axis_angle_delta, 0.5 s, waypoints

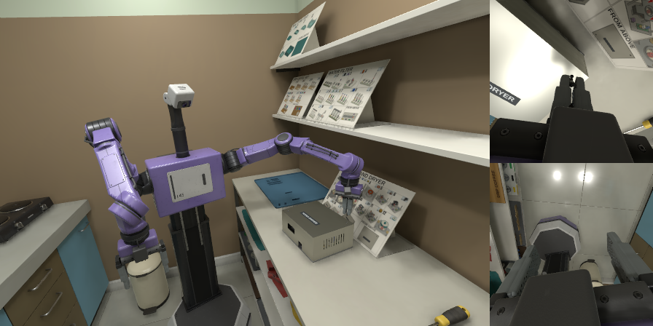R 500 -254 213, 0 0 -100, -1 -100 0, 94. L 564 528 172, 0 0 -100, 93 38 0, 7. Base. Camera 1100 -224 682, -84 44 -30, 49 87 -8

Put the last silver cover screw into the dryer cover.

right position: 0.0 0.3 0.1; rotation: -1.00 -0.01 0.04 0.1
left position: -0.2 0.3 0.0; rotation: -0.80 -0.59 0.13 0.2; gripper: 0.0
base: 0.0 0.0 -0.9
